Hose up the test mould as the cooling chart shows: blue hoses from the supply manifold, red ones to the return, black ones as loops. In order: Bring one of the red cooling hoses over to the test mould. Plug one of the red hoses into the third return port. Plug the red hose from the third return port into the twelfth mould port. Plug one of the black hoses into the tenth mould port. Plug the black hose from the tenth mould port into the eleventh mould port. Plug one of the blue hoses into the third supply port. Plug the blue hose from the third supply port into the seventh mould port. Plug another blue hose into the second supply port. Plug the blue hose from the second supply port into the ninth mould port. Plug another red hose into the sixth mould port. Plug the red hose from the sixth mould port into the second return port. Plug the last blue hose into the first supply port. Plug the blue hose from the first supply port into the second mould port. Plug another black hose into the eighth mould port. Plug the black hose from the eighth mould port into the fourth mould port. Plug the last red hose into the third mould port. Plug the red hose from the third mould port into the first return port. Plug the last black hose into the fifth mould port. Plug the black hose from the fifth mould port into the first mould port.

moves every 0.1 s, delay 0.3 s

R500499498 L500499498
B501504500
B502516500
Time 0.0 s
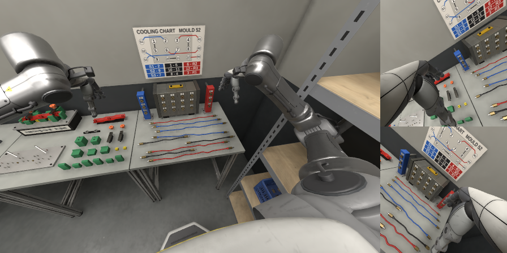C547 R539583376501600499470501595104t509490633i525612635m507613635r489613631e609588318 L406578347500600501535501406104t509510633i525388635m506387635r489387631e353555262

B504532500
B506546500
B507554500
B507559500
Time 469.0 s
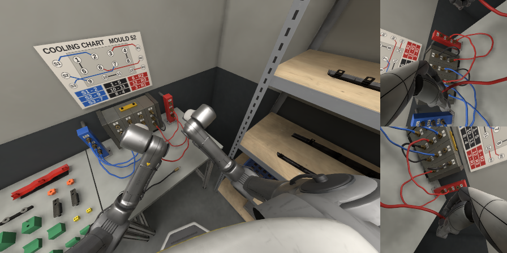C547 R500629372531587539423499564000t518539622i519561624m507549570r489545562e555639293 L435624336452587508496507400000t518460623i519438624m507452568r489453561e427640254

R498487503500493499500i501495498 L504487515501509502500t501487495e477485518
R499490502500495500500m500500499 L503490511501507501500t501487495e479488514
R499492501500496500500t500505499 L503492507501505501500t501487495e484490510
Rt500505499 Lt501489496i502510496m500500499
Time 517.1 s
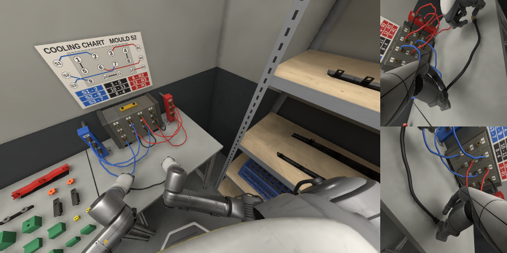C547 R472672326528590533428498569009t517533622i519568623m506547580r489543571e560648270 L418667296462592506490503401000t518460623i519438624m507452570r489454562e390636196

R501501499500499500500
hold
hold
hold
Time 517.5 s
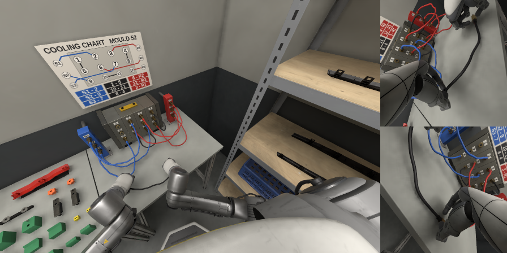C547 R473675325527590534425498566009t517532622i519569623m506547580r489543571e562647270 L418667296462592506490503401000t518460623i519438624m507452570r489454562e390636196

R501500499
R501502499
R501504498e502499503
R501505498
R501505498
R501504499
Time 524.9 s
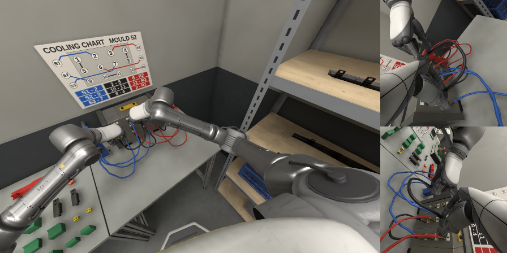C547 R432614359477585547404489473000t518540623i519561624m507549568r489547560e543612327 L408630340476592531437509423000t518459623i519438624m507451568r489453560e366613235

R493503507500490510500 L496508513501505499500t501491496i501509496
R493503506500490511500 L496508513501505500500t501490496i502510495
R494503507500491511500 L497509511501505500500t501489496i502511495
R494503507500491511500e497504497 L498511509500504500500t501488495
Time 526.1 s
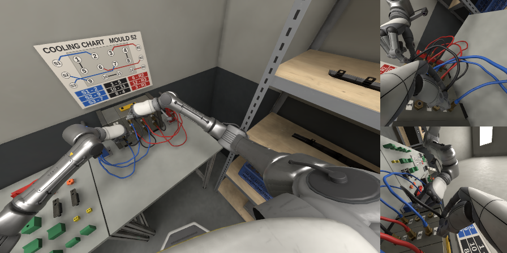C547 R420617369430566528434457438000t518540623i519561624m507549568r489547560e542610328 L403644353482592536425511435000t518460623i519438624m507451568r489453561e366611240

R499500500500498502500 L501502500
hold
hold
hold
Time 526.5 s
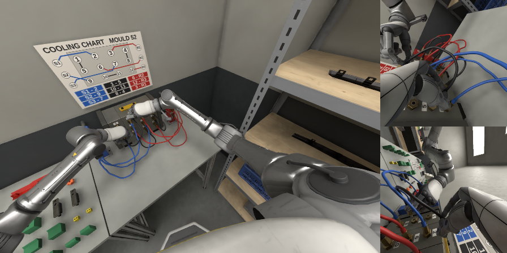C547 R417617371424560523442452434000t518539623i519561624m507549568r489546561e538610328 L403647354483592536425511435000t518460623i519438624m507451569r489454561e367612240

hold
hold
hold
R502498499
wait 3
L501498501
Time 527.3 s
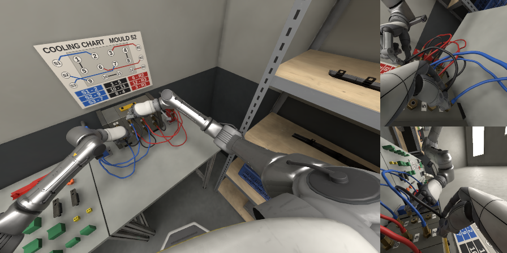C547 R417617371424560523442452434000t518539623i519561624m507549569r489546561e537610328 L403647354483592536425511435000t518460623i519438624m507451569r489454561e367612240

L500498502501499501500
L499498502501498501500
L499498502501498501500
L499497502
L499497502501499501500
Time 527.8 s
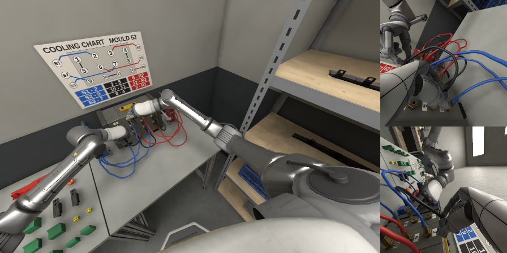C547 R417617371424560523442452434000t518539623i519561624m507549569r489546561e537610328 L403647355482591537425511435000t518460623i519438624m507451569r489454561e367612241

hold
hold
L501499499
hold
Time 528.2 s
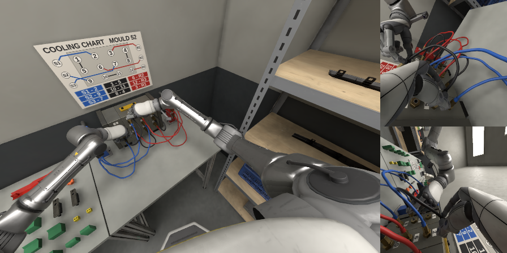C547 R417617371424560523442452434000t518539623i519561624m507549569r489546561e537610328 L402646356480591537426511433000t518460623i519438624m507451569r489454561e368613241

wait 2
L500499500
L499499501
L499498501
L499498500
L500499500
L500499500
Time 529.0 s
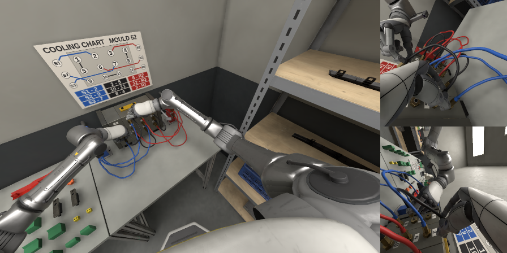C547 R417617371424560523442452434000t518539623i519561624m507549569r489546561e537610328 L401647356480591537426511433000t518460623i519438624m507451569r489454561e368613241

L501499501
L500498501
hold
L500498500
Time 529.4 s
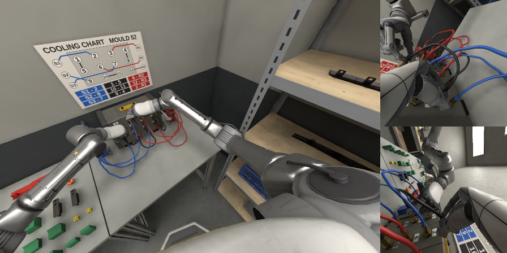C547 R417617371424560523442452434000t518539623i519561624m507549569r489546561e537610328 L401647357480591537426511433000t518460623i519438624m507451569r489454561e368613241

L500499501
L499499501
L499499501t501493497i501507497
L499499501t501491497i501508496
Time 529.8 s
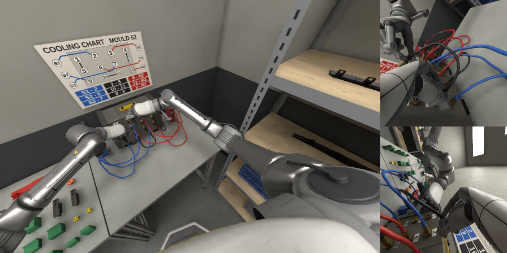C547 R417617371424560523442452434000t518539623i519561624m507549569r489546561e537610328 L400646357480591537426511433000t518460623i519438624m507451569r489454561e368612242

L501499499i502509496r500499499
Lt501490496m500500499
Lt501490496i502509496
Lt501490496
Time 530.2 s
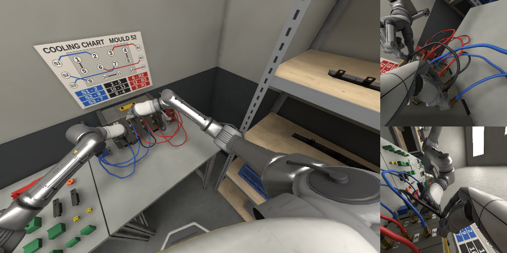C547 R417617371424560523442452434000t518539623i519561624m507549569r489546561e537610328 L400646358480591537426511433000t518460623i519438624m507451569r489454561e367612242

Lt501490496
hold
Lt501493497i501506497
L501499500
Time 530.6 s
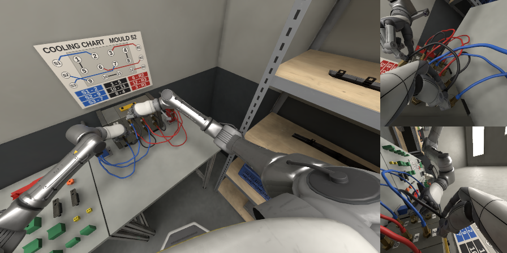C547 R417617371424560523442452434000t518539623i519561624m507549569r489546561e537610328 L400646358480591537426511433000t518459623i519438624m507451568r489453560e368612242

Lm500500501r500501501
L500498501
L500498502t501493498
hold
L499499502t501491497i501508497
Lt501490496i501509496r500499499
L498499503t501489496i501510496m500500499
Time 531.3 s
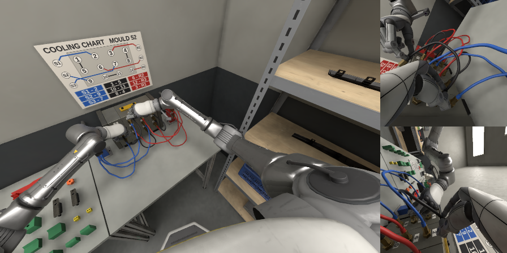C547 R417617371424560523442452434000t518539623i519561624m507549569r489546561e537610328 L400646358480591537426511433000t518460623i520438624m507451569r489454561e367612243

Lt501488496i501511495
L499498502t501487495i502512494
L499498503t501487495
L498499503t501487495
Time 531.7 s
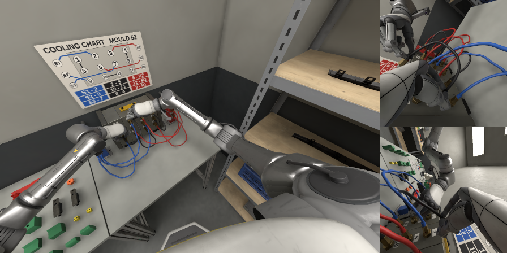C547 R417617371424560523442452434000t518539623i519561624m507549569r489546561e537610328 L399647359480591537426511433000t518460623i519439624m507451568r489453561e367612243

L501499500t501487495
hold
hold
hold
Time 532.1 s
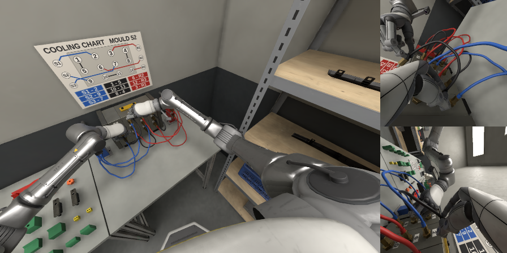C547 R417617371424560523442452434000t518539623i519561624m507549569r489546561e537610328 L399647359480591537426511433000t518460623i519439624m507451568r489453560e367611244

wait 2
Lt502485494i503513493
Lt503479490i504519489m500500501
L500499501t503477489i504521487
L499499502t503477489
L499498503t503477489m500500499
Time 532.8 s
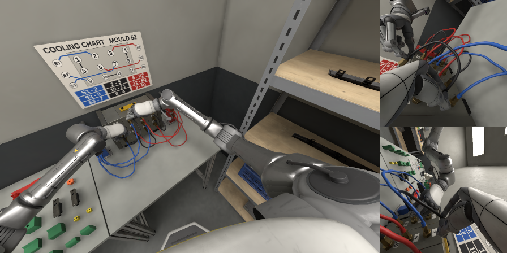C547 R417617371424560523442452434000t518539623i519561624m507549569r489546561e537610328 L399647359480591537426511433000t518460623i519439624m507451568r489453560e367612243

Lt503477489
L498498504t503476489
Lt503476489
L497499504t503476489
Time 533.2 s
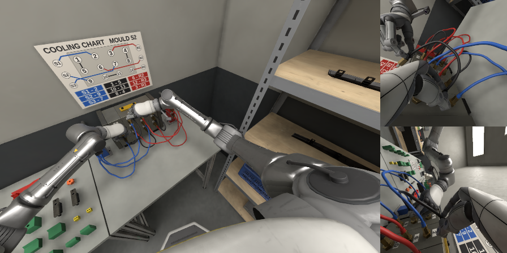C547 R417617371424560523442452434000t518539623i519561624m507549569r489546561e537610328 L399647359480591537426511433000t518460623i519439624m507451568r489453560e367612244

L497499505t503477489
L497498505t503477489
L496498506t503477489
Lt503477489
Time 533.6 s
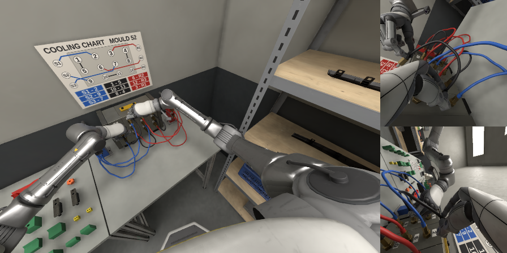C547 R417617371424560523442452434000t518539623i519561624m507549569r489546561e537610328 L398647360480591537426511433000t518460623i519439624m507451567r489453560e367611244

Lt503477489
Lt503477489
Lt503477489
Lt503477489
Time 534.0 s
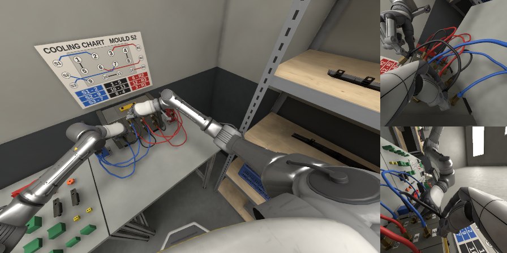C547 R417617371424560523442452434000t518539623i519561624m507549569r489546561e537610328 L398647360480591537426511433000t518460623i519439624m507451567r489453560e367611245

Lt503477489
Lt503477489
Lt503477489
Lt503477489
L499498502t503477489
L500498501t503477489
L501498500t503477489
L501498499t503477489
L502498499t503477489
L503498498t503477489
L503498497500500500500t503477489
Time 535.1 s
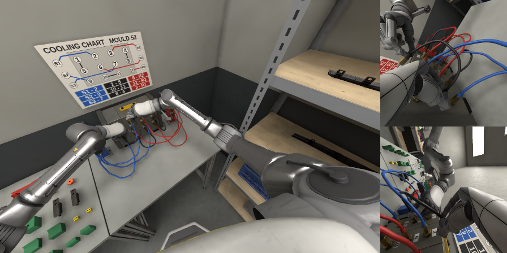C547 R417617371424560523442452434000t518539623i519561624m507549569r489546561e537610328 L398647360480591537426511433000t518460623i519439624m507451567r489453560e367611244

Lt503477489
Lt503477489
Lt503477489
Lt503477489
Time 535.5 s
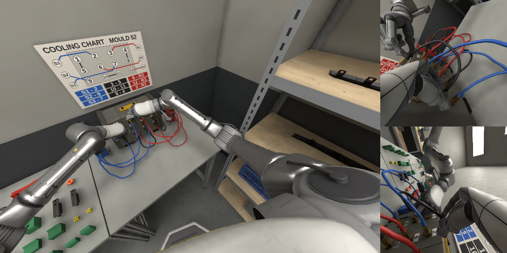C547 R417618370424560523442452434000t518539623i519561624m507549569r489546561e537610327 L398647359480591537427511433000t518460623i519439624m507451567r489453560e368611243

Lt503477489
Lt503477489
Lt503477489
L504498497t503477489
Lt503477489
L503498498t502483491i503516490m500501503r500501502
L502498499t500495496i501505496m500501506r500503506
Lt499505499i499495499m500503509r500501507
Lt499507499i499494500m500501506r500501506
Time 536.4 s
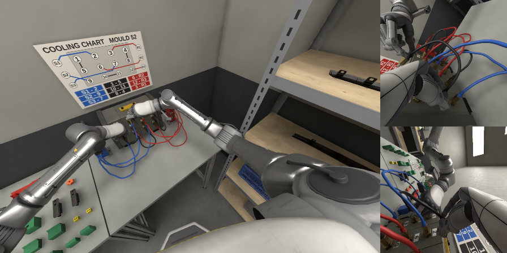C547 R418618370424560523442452434000t518539623i519561624m507549569r489546561e538610327 L399646359480591537427511433000t518459623i519439624m507451568r489453561e368611243

Lt499507500i499493501m500500504r500501506
Lt499504500i499497500m500500502
Lt500501500m500500502r500501502
Li500501500m500500503
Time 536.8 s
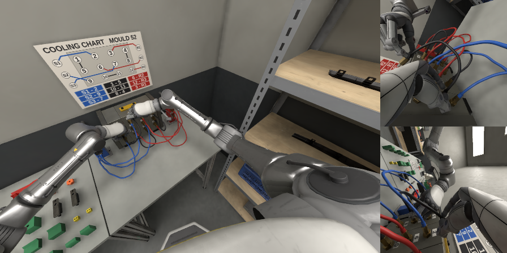C547 R417617371424560523442452434000t518539623i519561624m507549569r489546561e537610328 L399646359480591537427511433004t517464622i518434623m507454576r489455568e367611243

L501499499t500499500
Lm500499502
hold
L502495498
L502490496
L502484494
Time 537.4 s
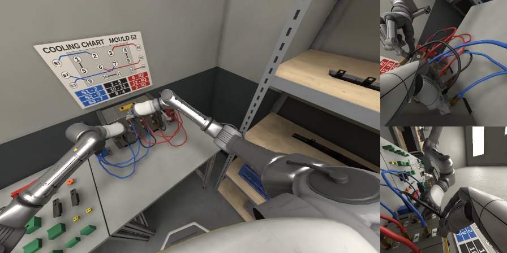C547 R417617371424560523442452434000t518539623i519561624m507549569r489546561e537610328 L398646359480591537427511433007t517466622i518432624m507454580r489457571e367611243

L502480493
L501480492501500500500
L498482491502500501500
L495484489503500501500
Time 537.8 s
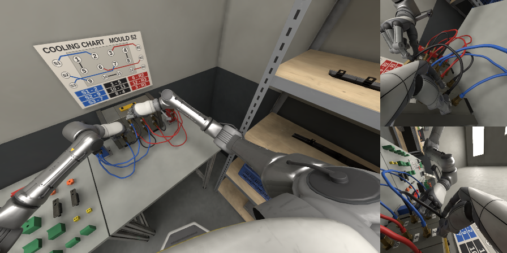C547 R417617371424560523442452434000t518539623i519561624m507549569r489546561e537610328 L399642358480591537427511433007t517466622i518432624m507453580r489457571e366610243

L493484489503500501500
L491485488504501501500
L491486487504501502500
L491486487504501502500
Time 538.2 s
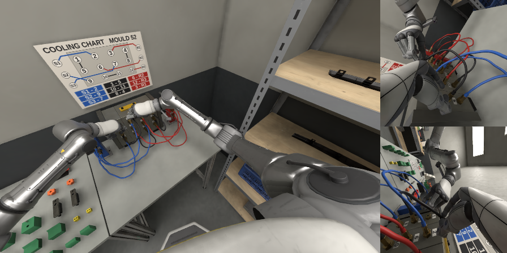C547 R417617371424560523442452434000t518539623i519561624m507549569r489546561e537610328 L397635354479589540426513433007t517466622i518432624m507453580r489457571e363608240

L491487487504500502500
R500499496500500498500 L491488487505500501500
R498500493501501496500 L490489487506500501500
R496500490502501493500 L487491488507499502500
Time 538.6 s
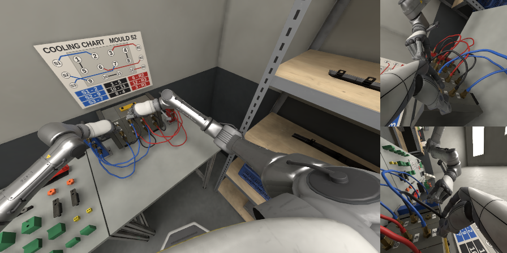C547 R417617371424560523442452434000t518539623i519561624m507549569r489546561e537610328 L393629350478586545425515435007t517466622i518432624m507453580r489457571e360605233

R495502488502501491500 L485494488507498502500
R494501488502501491500m500499501 L483497489508498502500
R494502488502501491500 L482499490509498502500
R494501488501501490500 L482500490509498503500
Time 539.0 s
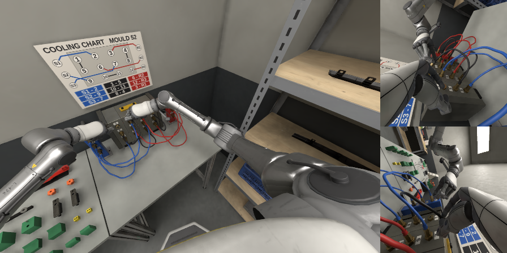C547 R416618368428565525438458434000t518539623i519561624m507549569r489546561e537609328 L387625345475581553426519436007t517466622i518432624m507453580r489457571e357604225

R493501487501501490500 L483500490508497503500
R492501487502502490500 L485499491508497502500
R493502487502502490500 L488499492507498502500
R493503488502501490500 L491499494505498501500
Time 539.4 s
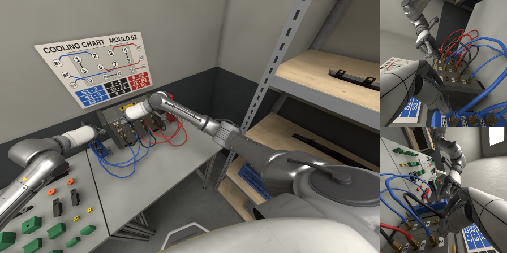C547 R413620364439574527432468434000t518539623i519561624m507548570r489546561e536606331 L380625342471574561427524436007t517466622i518432624m507453580r489457571e357606215

R493505489502501491500 L494499496504499501500
R492509490501502491500 L497499498
R491511491501502490500
R491512493501502490500
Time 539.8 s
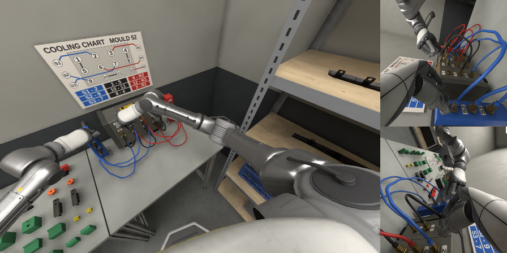C547 R410622359450581530427480434000t518539623i519561624m507548570r489546561e531602332 L374625340468568566428529436007t517466622i518432624m507453580r489457571e359608208

R491512494500502491500
R492512495500503492500m500501499
R493510494501502492500t501507497i501493497
R495507495501502494500t501508497i502492496
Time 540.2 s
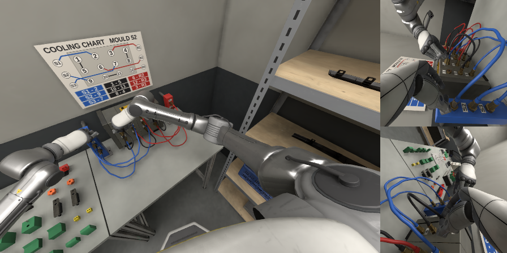C547 R406627356463587533423491436000t518539623i519561624m507548570r489546561e524599332 L373625339468567567428529437007t517466622i518432624m507453580r489457571e359609206

R497505496500501496500t501507497i501493497m500500499r500501499
R499502498t501506498i501494498
Rm500500501r500501500
Rr500499501
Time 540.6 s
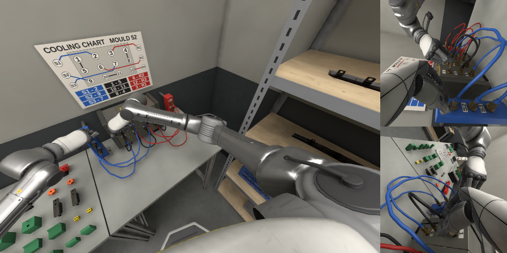C547 R404632354472590534421499439000t518539623i519561624m507549569r489546561e518597331 L374625339468567567428529437007t517466622i518432624m507453580r489457571e359609207

hold
hold
R501498500501502501500
R500498502502503501500
R499498502502504501500
